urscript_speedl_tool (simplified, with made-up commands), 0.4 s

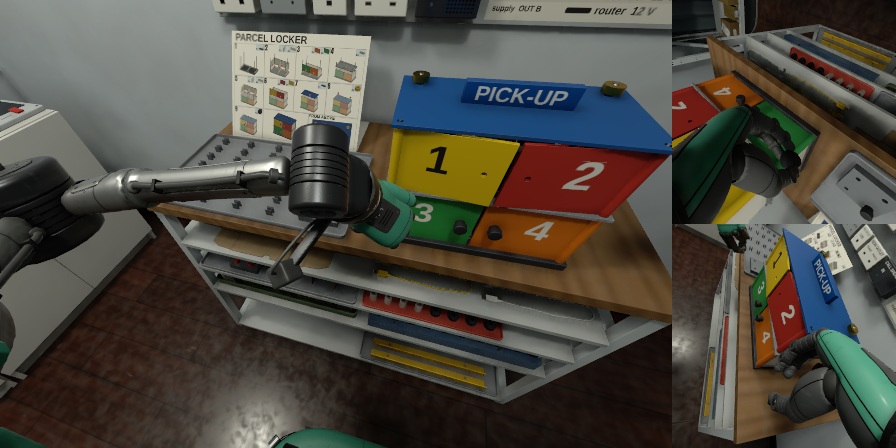R 489 197 188, 0 100 0, -70 -1 71, 25, tips 15 27 125, 24 67 126, 6 67 125, -10 41 66, -21 39 60. L 38 324 306, -12 62 78, -84 -48 25, 15, tips 15 -30 124, 23 -60 125, 6 -60 125, -10 -43 56, -22 -42 51. Base. Head 15 40. Camera 480, -3 74 67, 100 4 0

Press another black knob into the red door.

right: speedl(in_tool([0.000, 0.000, 0.000, 0.00, 0.00, 0.00]), a=5)
right: rq_move(190)
right: set_thumb([0.000, 0.000, 0.000])
right: set_index([0.000, 0.000, 0.000])
right: set_middle([0.000, 0.000, 0.000])
right: set_ring([0.000, 0.000, 0.000])
right: set_little([0.000, 0.000, 0.000])
left: speedl(in_tool([-0.079, -0.109, -0.068, -0.17, -0.54, 0.38]), a=5)
left: rq_move(255)
left: set_thumb([-0.003, -0.001, -0.003])
left: set_index([0.000, 0.000, 0.000])
left: set_middle([0.000, 0.000, 0.000])
left: set_ring([0.000, 0.000, 0.000])
left: set_little([0.000, 0.000, 0.000])
set_base([0.000, 0.000, 0.000])
set_head([0.00, 0.00])
